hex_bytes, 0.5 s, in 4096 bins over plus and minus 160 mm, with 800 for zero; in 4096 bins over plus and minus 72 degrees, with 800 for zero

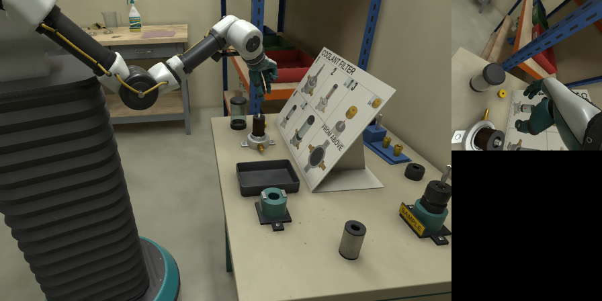R 116 345 919, 28 96 -6, 27 -2 96, 57, tips 15 11 124, 24 82 125, 6 83 126, -10 40 63, -21 39 58. Base. Camera 491, -1 52 86, 100 2 0

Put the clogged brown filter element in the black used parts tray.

8EA4D99C88056E97F76948008008008008008008008008008017FA81F800800800800800800
